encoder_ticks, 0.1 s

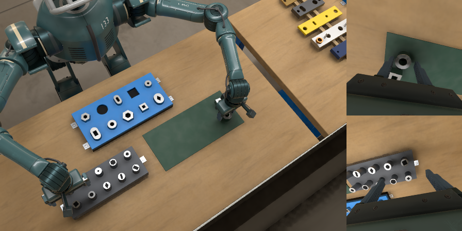R joints 106 43 -96 69 -81 99 -154, 556 -309 132, 0 0 -100, 1 -100 0, 110. L joints 97 45 -100 69 -84 87 -156, 563 333 33, 0 0 -100, 1 -100 0, 55. Torso joints 253. Base. Camera 882 -210 1253, -31 27 -91, 53 84 6
3254,2533,952,2836,1132,3170,298,110,3153,2563,911,2839,1097,3043,277,55,253,0,0,2048

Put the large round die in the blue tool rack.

3254,2533,952,2836,1132,3170,298,110,3154,2562,912,2831,1098,3045,271,55,253,0,0,2048
